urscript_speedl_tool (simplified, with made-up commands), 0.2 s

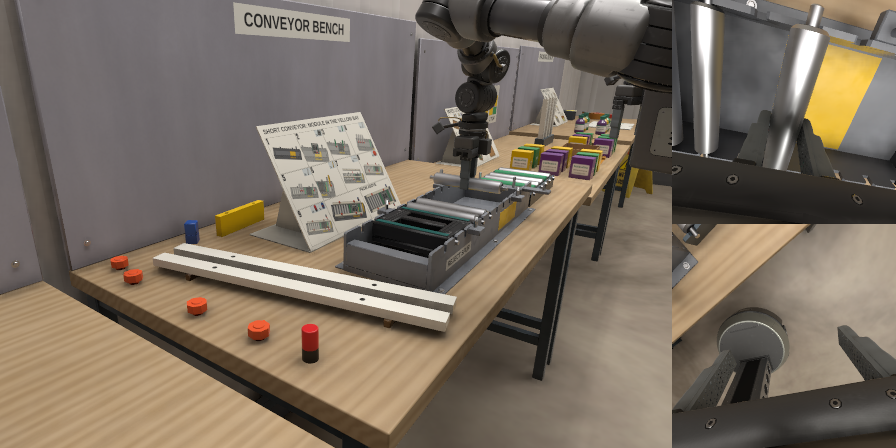R 780 167 1248, 0 100 0, 86 0 51, 110. L 330 279 1126, 0 100 0, 58 0 81, 29. Base. Camera 1214, 0 33 95, 100 -1 0

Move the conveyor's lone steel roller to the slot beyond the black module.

right: speedl(in_tool([0.000, 0.000, 0.000, 0.00, 0.00, 0.00]), a=5)
right: rq_move(0)
left: speedl(in_tool([0.001, -0.224, -0.049, 0.00, 0.00, 0.00]), a=5)
left: rq_move(255)
set_base([0.000, 0.000, 0.00])
